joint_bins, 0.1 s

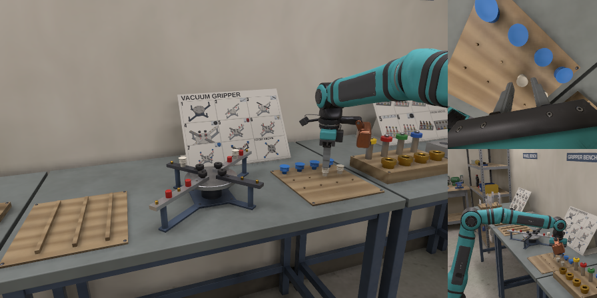R joints 15 11 92 0 76 118, 744 -185 49, 0 0 -100, 73 -68 0, 35. Camera -25 487 412, 89 -35 -30, -37 -93 -2

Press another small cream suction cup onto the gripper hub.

128 128 128 128 128 128 82
